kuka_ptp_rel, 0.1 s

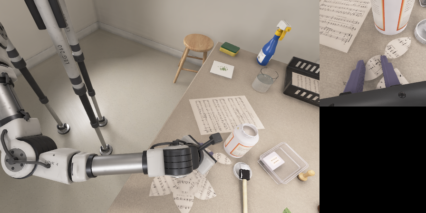R joints -12 60 -67 73 -97 64 -43, 601 585 779, -28 66 -70, 92 40 1, 30. Torso joints 581. Camera 797 329 1324, -59 22 -77, 28 96 6

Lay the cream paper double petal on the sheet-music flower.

PTP_REL {A1 0.02, A2 -0.16, A3 -0.09, A4 -0.08, A5 -0.03, A6 -0.12, A7 -0.14}
